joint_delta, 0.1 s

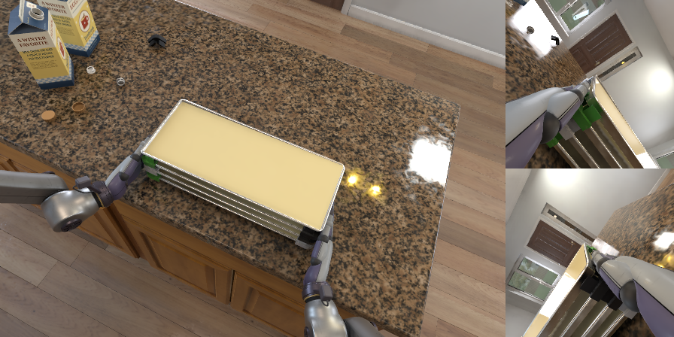R joints 25 28 126 128 59 -80, 542 -195 994, 51 86 0, 85 -50 -16, 32, tips 55 116 81, 34 160 105, 6 170 111, -23 163 102. L joints 16 33 116 122 55 -73, 568 130 994, 34 -94 0, -93 -34 15, 33, tips 59 -115 82, 34 -160 105, 5 -169 111, -22 -162 104. Camera 188 -155 1743, 52 11 -85, 32 -94 8

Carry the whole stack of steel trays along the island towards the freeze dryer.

R497508470438537496485t499500501i500500500m499489512r504468527 L481513481464540479497t498500501i500500500m499506506r504531526
